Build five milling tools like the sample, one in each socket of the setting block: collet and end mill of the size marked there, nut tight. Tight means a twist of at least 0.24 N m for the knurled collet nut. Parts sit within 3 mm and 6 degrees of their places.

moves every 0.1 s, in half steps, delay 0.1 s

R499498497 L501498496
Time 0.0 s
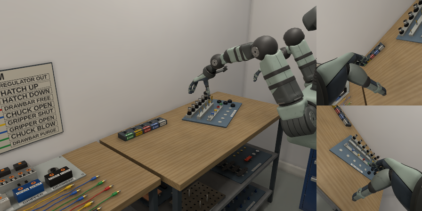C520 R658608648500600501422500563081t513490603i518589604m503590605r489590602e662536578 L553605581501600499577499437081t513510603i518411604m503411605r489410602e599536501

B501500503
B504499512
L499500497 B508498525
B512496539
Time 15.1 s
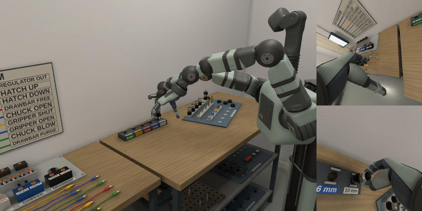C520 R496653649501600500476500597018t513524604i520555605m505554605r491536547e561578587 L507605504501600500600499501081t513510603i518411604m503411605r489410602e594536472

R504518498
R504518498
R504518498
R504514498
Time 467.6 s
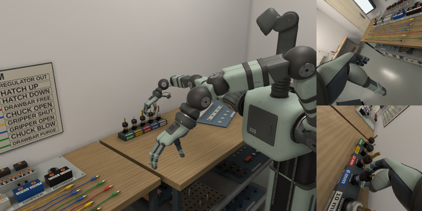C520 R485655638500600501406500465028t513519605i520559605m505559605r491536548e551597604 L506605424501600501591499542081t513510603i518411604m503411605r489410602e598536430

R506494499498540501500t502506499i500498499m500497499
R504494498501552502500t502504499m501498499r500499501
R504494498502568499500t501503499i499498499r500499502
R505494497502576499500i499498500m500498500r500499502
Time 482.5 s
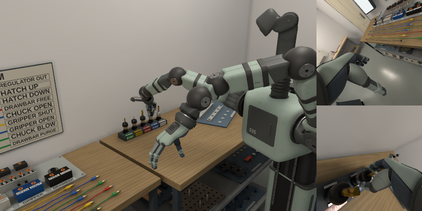C520 R484655639501600501542499591027t512519604i520559606m505558605r491536547e523580567 L506605424501600500591499542081t513510603i518411604m503411605r489410602e598536431

R502498499498534501500t501500500i500500501m500499500
Rt501500500m500501500
Rt501500500i500501500
Rt501499500i500501499m500501500
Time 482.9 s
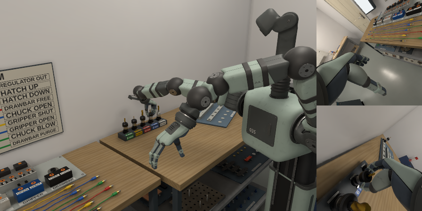C520 R484655639501600500566499575030t511517604i520560606m505559605r491536547e522591570 L506605424501600500591499542081t513510603i518411604m503411605r489410602e598536431

Rt501498500i500502499m500502500
Rt501494500i500506500m500506500r500499501
Ri500506500m500507500r500499504
Rt501497500m500504500r500498505
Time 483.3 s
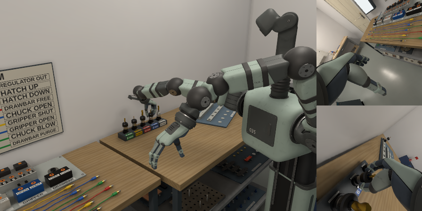C520 R484655639501600500566499575035t512515604i520563605m505562605r491536548e522591571 L506605424501600500591499542081t513510603i518411604m503411605r489410602e598536431

R504496498500492500500r500499505
R504496498500466500500t500501500r500499504
R504496498501438502500
R505496497501410502500
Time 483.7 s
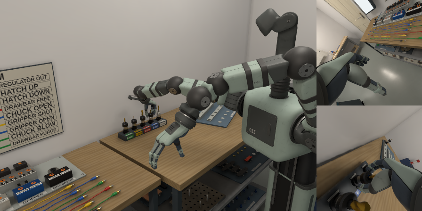C520 R484655639501600500558499581042t513512604i520567605m505567605r491534554e522587569 L506605424501600500591499542081t513510603i518411604m503411605r489410602e598536430

R507496496498394501500r500500501e529406490
R506496499498384501500
R504498500499382503500
R504500498499380503500
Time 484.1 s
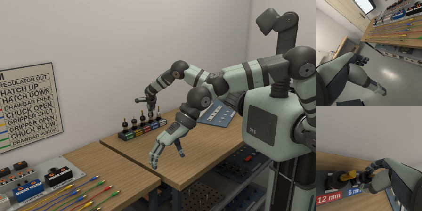C520 R484655639501600500490500599042t512512604i520567605m505567605r491534555e528568568 L506605424501600501591499542081t513510603i518411604m503411605r489410602e598536430

R504500498499380503500
R503498501499380503500
R503498501499384503500
R503498501499392503500
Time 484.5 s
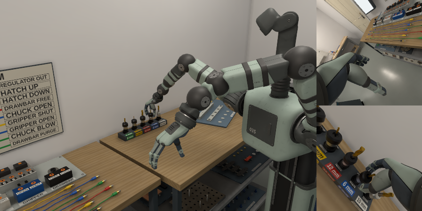C520 R484655638500600501418500557042t512512604i520567605m505567605r491534555e536564579 L506605424501600501591499542081t513510603i518411604m503411605r489410602e598536431

R504500500499398503500
R504500500498410501500t500504500i500496500m500497500
R504500498500424500500t500505500i500495500m500495500e554600576
R503500496500434500500t500505500i500495500
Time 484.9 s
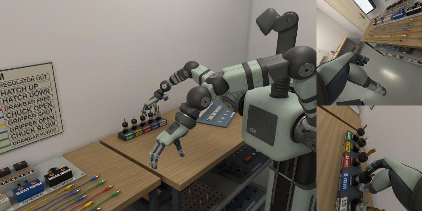C520 R484655638500600500401500488040t512513604i520566605m505566605r491534555e545579597 L506605424501600501591499542081t513510603i518411604m503411605r489410602e598536430

R504498498501448502500t500504500i500495500m500495500
R508496503501464502500i500498500m500499500
R504496500500490500500t501514497i499494499m500495499r500500498
R504498496500518500500t502525492i498488496m500490496
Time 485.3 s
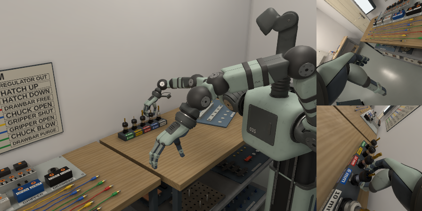C520 R484655639499600501413500451031t513517605i520560606m505560605r491534555e553597605 L506605424501600500591499542081t513510603i518411604m503411605r489410602e598536430

R504496496500540500500t502526491i498487496m500490496r500500497
R506496495497552499500t503524492i499485496m499489496e463408462
R504494496500558500500t504521494i499487497m499491497r500500498
R504494498500572500500t504516496i499490498m500493498r500500498
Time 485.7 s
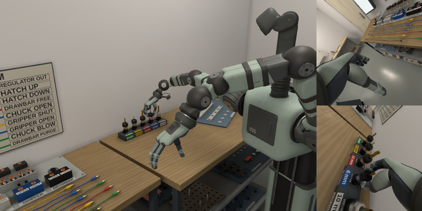C520 R484656639500600500404500472026t511521604i520559605m505558604r491534552e548586601 L506605424501600500591499542081t513510603i518411604m503411605r489410602e598536430

R504494498502584499500t504514497i498492499m500495499r500500498
R504494498502596499500t504507499i499495499m500498500r500500498
R502496499502606499500t503506499i499496499m500498500r500501498
R502496499501614497500t503504499i499496499m500499500
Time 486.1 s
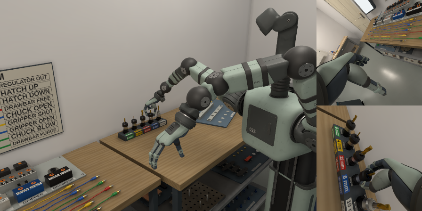C520 R484655639500600500404500529027t512520604i520560606m505559605r491534550e539568586 L506605424501600500591499542081t513510603i518411604m503411605r489410602e598536430

R501496497501618497500t502503499i499497499r500501499
R501496497502618499500m501500500r500500501
R500498500502620499500t502506499i500496499m500499499
R500498500502620499500t502511498i500494499m500497499
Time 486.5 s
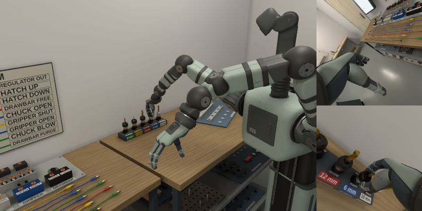C520 R484655639501600500456500590029t512518604i520559605m505559605r491535549e531564571 L506605424501600500591499542081t513510603i518411604m503411605r489410602e598536430

R500498500502620499500t503516496i499492498m499494498r500501499
R500498500502614499500t504518496i499491498m500494498
R500498500500596500500t504516496i499492498r500501498
R502498499500570500500t502509498i499496499m500497499r500500499
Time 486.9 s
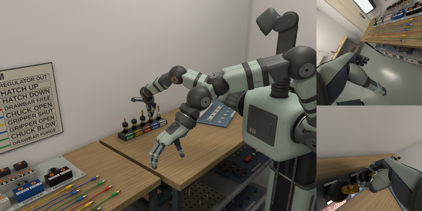C520 R484655639501600501537499593027t512519604i520559605m505558604r491536549e523578567 L506605424501600500591499542081t513510603i518411604m503411605r489410602e598536431

R502498499499540503500t501501500i500499500m500499500r500499501
R503498501499518503500t501499500i500501500m500501500
R502496499498506501500i500501500
Rt502500500i500502500m500501500
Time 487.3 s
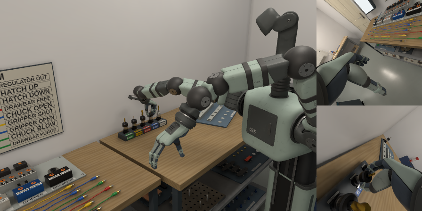C520 R484655639501600501566499575029t510517604i520559605m505559605r491535549e522591571 L506605424501600500591499542081t513510603i518411604m503411605r489410602e598536431

R504498498t501499500m500501500
Rt501496500i500504500m500504500
Rt501494500i500505500m500507500r500500503
Rt501496500m500505500r500499504
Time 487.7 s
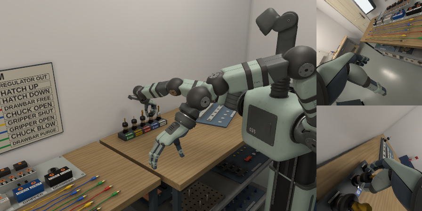C520 R484655639501600500566499575033t512516604i520562605m505561605r491535549e522592571 L506605424501600500591499542081t513510603i518411604m503411605r489410602e598536430

R504496498500498500500t501499500r500499504
R504496498500474500500r500499503
R504498498500444500500
R504496496500416500500
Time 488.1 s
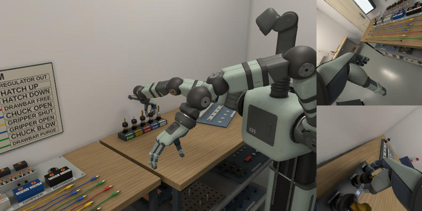C520 R484655639501600500561499579041t513512604i520566605m505566605r491534554e522589570 L506605424501600500591499542081t513510603i518411604m503411605r489410602e598536430

R507496496499396503500r500500501e528400488
R507496496499388503500
R506498499499384503500
R502500499499380503500
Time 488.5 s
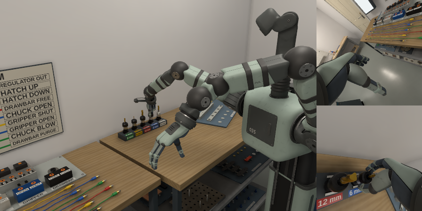C520 R484655638501600500486500599041t513513604i520566605m505566605r491533555e529566569 L506605424501600501591499542081t513510603i518411604m503411605r489410602e598536430

R503500501499380503500
R503498501499380503500
R503498501499380503500
R504498500501388502500
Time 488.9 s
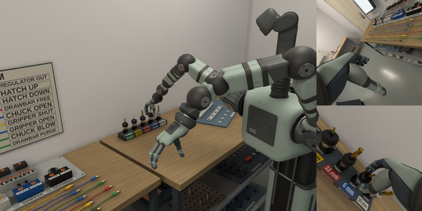C520 R484655639500600500422500562041t513513604i520566605m505566605r491533555e536564579 L506605424501600501591499542081t513510603i518411604m503411605r489410602e598536431

R504498500501396502500
R504500498498406501500t500503500i500497500m500498500
R504502498498418501500t500505500i500495500m500496500e556600581
R504500498500430500500t500505500m500496500
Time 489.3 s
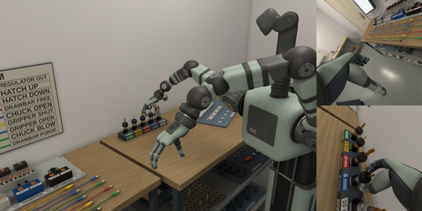C520 R484655638500600500400500491040t513513604i520565605m505566605r491533555e545577596 L506605424501600501591499542081t513510603i518411604m503411605r489410602e598536430

R504498498501444502500t500504500i500495500m500496500
R508498503503458501500t500501500i499500500m500500501
R504496500500484500500t500510498i499496499m500496499r500501499
R505496497500512500500t502523493i499489497m500490496r500500498
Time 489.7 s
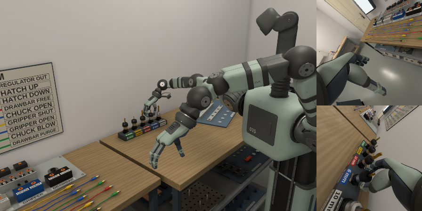C520 R484656639499600501412500452032t513517604i520560605m505562605r491533555e552597605 L506605424501600500591499542081t513510603i518411604m503411605r489410602e598536430

R504496496500536500500t503534487i498483495m499484494r500500497
R504496496497550499500t504530488i498483495m499488495
R504494496497558499500i498482495m500487496r500500498
R503494496500570500500t504524492i499485496m500490497r500500498e451400433
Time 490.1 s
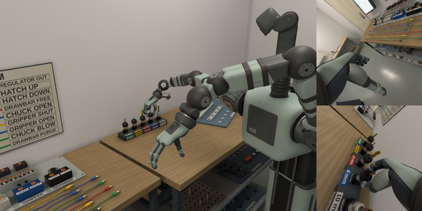C520 R484656639500600500405500469025t511521604i520560605m504558604r491534553e549588602 L506605424501600500591499542081t513510603i518411604m503411605r489410602e598536430

R504494498503582501500t504516496i499490498m500494499r500500498
R504494498502592499500t504511498i498492499m500496499r500500498
R504496498502604499500t504508498i498494499m500497499r500501498
R501496497501614497500t503506499i499495499m500498500r500501498
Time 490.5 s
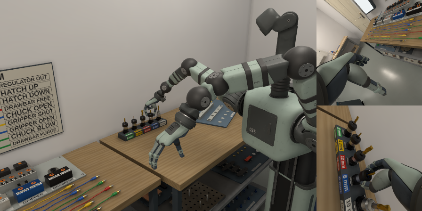C520 R484655639500600500403500525026t512520604i520560605m505558605r491534550e539569587 L506605424501600500591499542081t513510603i518411604m503411605r489410602e598536430

R501496497501618497500t502504499i499496499m501500500
R501498497502618499500r500501499
R500498500502620499500r500501500
R500496500502620499500t502508499i499495499m500498500
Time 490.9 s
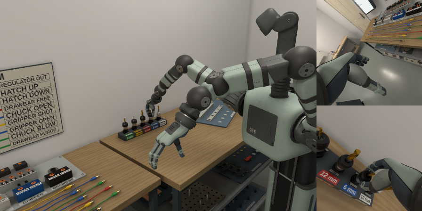C520 R484655639501600500453500588028t512518604i520560605m506559605r491535548e531564571 L506605424501600500591499542081t513510603i518411604m503411605r489410602e598536430

R500496500502620499500t503513498i499493499m499496499
R500498500502616499500t503515497i499492499r500500499
R500498500500600500500t503513497r500501499
R500498500501576502500t503508498i500496499m500498499r500500499
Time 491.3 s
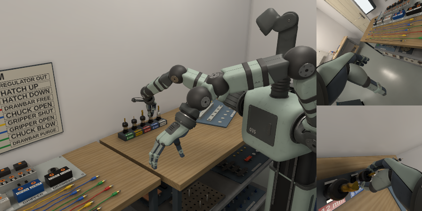C520 R484655639501600501534499594027t512519604i519559606m505558605r491536548e523578567 L506605424501600500591499542081t513510603i518411604m503411605r489410602e598536431

R503498501499546503500t501502500i500499500m500499500r500500501
R503498501498522501500t501500500i500501500m501500500
Rt502499500m500501500
R504498498i500502500m500501500
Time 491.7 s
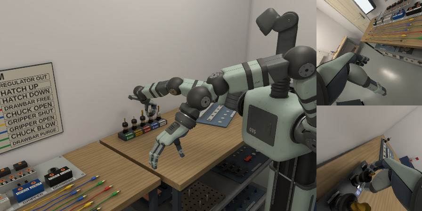C520 R484655639501600501566499575029t510517604i519559606m505559605r491536548e522591571 L506605424501600500591499542081t513510603i518411604m503411605r489410602e598536431

Rt502500500m500502500
R504496498t501497500i500504500m500504500
Rt501495500i500506500m500506500r500499502
Rr500499504
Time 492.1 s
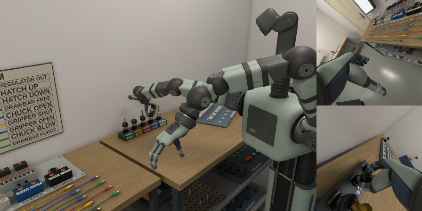C520 R484655639501600500566499575033t512516604i519562606m505561605r491536549e522592571 L506605424501600500591499542081t513510603i518411604m503411605r489410602e598536430

Rt500498500r500498505
R504498498500492500500r500499504
R504498498500466500500
R504496496499436503500r500500502
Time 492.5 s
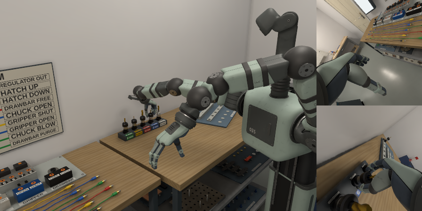C520 R484656639501600500565499576042t512512604i519567606m505566605r491534554e522591571 L506605424501600500591499542081t513510603i518411604m503411605r489410602e598536430

R504494496499408503500i500500499
R505496497500392500500e530406489
R505498497500384500500
R505500497499382503500
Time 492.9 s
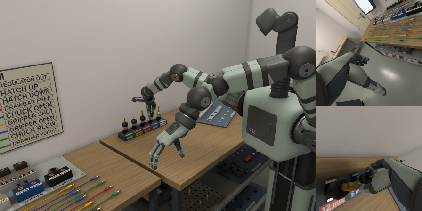C520 R484655639501600500511500599042t512512604i519566605m505566605r491534555e526572568 L506605424501600501591499542081t513510603i518411604m503411605r489410602e598536430

R504500498499380503500
R503498501499382503500
R503498501499382503500
R503498501499382503500
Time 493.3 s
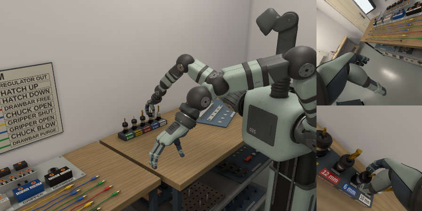C520 R484655638501600501432500574042t512512604i519567605m505566605r491534556e535563576 L506605424501600501591499542081t513510603i518411604m503411605r489410602e598536431

R504498500499390503500
R504500500498398501500
R504500500500408500500t500504500i500497500m500497500
R504500498500422500500t500505500i500496500m500495500e554602576
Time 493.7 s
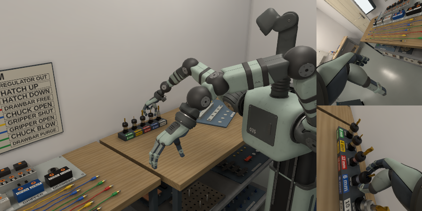C520 R484655638500600500400500495042t512512604i519567605m505566605r491534556e545579597 L506605424501600501591499542081t513510603i518411604m503411605r489410602e598536430

R504500498500434500500t500505500i500496500
R504498498501448502500t500504500i500496500m500495500
R508496503501464502500t500499500i500496500
R505496497500492500500t500503500i500499501m500499500
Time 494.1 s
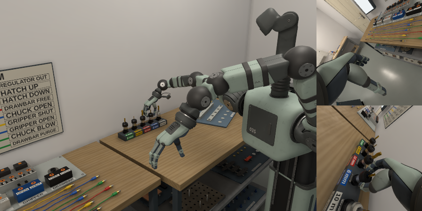C520 R484656639500600501410500456033t512516605i519562605m505561605r491534556e552594605 L506605424501600500591499542081t513510603i518411604m503411605r489410602e598536430

R504498496500520500500t501516496i500494499m500494498r500500498
R504496496500542500500t503530490i499487496m500487495
R504496496497554499500t504533487i498484495m499485494r500500497
R505494497497564499500t504526491i498487497m499488496
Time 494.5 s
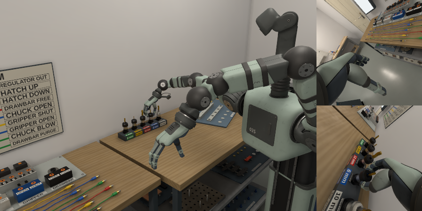C520 R484656639499600501407500463026t511520604i520560605m505558604r491534554e551591604 L506605424501600500591499542081t513510603i518411604m503411605r489410602e598536430

R504494498500578500500t504522493i499489497m500490496r500500498e453400427
R504494498503590501500t504517495i499491498m501492497r500500498
R503494496502600499500t503512497i499494499m500495498r500500498
R503496496501610497500t503508498i499496499m500497499r500500498
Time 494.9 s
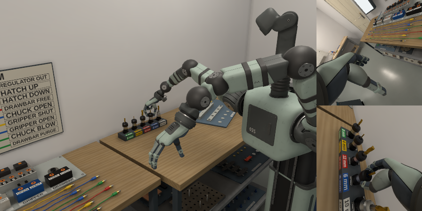C520 R484656639500600500401500516026t511520604i520560605m505558605r491534551e541571590 L506605424501600500591499542081t513510603i518411604m503411605r489410602e598536430

R501496497501616497500t502505499i500498499m500498499r500501498
R502496499502618499500t502503500i500498500m500499500r500501498
R500496500502620499500t502506499i500497499m500497499
R500496500502620499500t503512497i499494499m500495498r500501499
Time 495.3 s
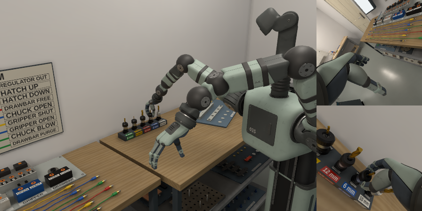C520 R484656639501600500444500583028t512519604i520560605m505559605r491535549e533564573 L506605424501600500591499542081t513510603i518411604m503411605r489410602e598536430

R498496501502622499500t503514497m500494498r500501499
R498498501502620499500t503515497i499493499m500493499
R500498500500606500500
R500498500500588500500t504514497i499495499m500495499
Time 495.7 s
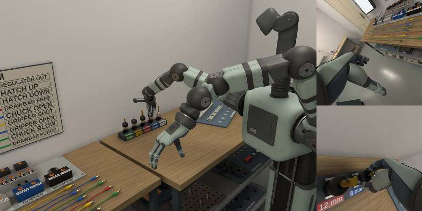C520 R484655639501600501525499597027t511519604i520559605m505557604r491536548e524575568 L506605424501600501591499542081t513510603i518411604m503411605r489410602e598536430

R501498502500560500500t502506499i500498500m500498499
R501496502501532502500t501500500i500501500m500500499
R502496499499514503500t501499500m500500499
Ri500501500m500501500
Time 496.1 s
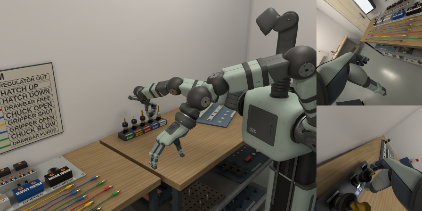C520 R484656639501600501565498576028t509518604i520559605m505558605r491536548e522591570 L506605424501600500591499542081t513510603i518411604m503411605r489410602e598536431

Rt502499500i500501500
Rt501498500i500502500m500501500
Rt502495500i500506500m500506500r500499501
Rt502495500i500505500m500507500r500499504
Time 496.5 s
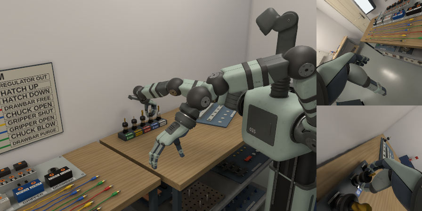C520 R484655639501600500566499575032t511516604i520561605m505560605r491536548e522592571 L506605424501600500591499542081t513510603i518411604m503411605r489410602e598536430

Rt501497500r500499504
R504498500500494500500t501499500m500502500r500499505
R504498500500468500500r500499504
R504498498500440500500
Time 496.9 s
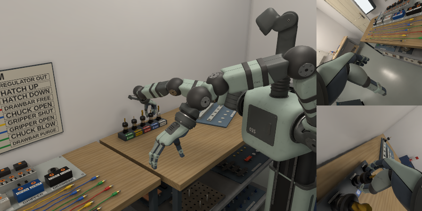C520 R484656639501600500565499576042t512512604i520566605m505567605r491534552e522591571 L506605424501600500591499542081t513510603i518411604m503411605r489410602e598536430

R504496496500412500500r500500502
R504496496498394501500e531402491
R505496497499384503500
R505498497499382503500
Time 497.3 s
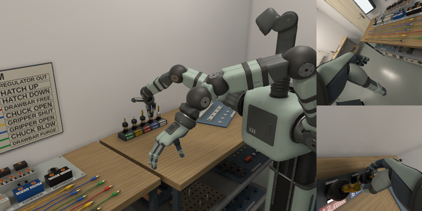C520 R484655639501600500513500599042t513512604i520566605m505567605r491534555e526572568 L506605424501600501591499542081t513510603i518411604m503411605r489410602e598536430

R504498498499380503500
R504500500499380503500
R504500500499382503500
R503498501499382503500
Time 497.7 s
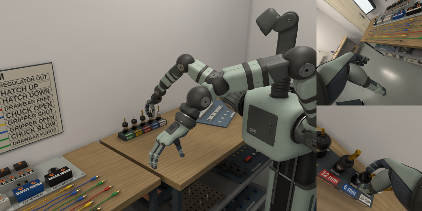C520 R484655639501600500434500575042t513512604i520566605m505567605r491534555e535563576 L506605424501600501591499542081t513510603i518411604m503411605r489410602e598536431

R503498501499388503500
R504500500499396503500
R504500498500408500500t500504500i500497500m500497500
R504500498500420500500t500505500i500495500m500495500e553604574
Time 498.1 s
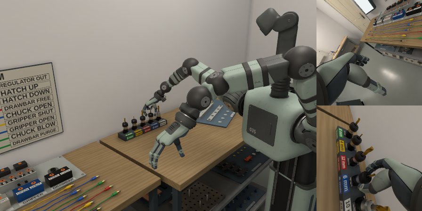C520 R484655638499600500400499504042t513512604i520566605m505567605r491534555e543573593 L506605424501600501591499542081t513510603i518411604m503411605r489410602e598536430

R504500498500432500500t500505500i500495500
R504498500501446502500t500504500i500495500m500495500
R506496504501464502500i500499500m500499500
R505496497500494500500t501515497i499495499m500495498r500500498
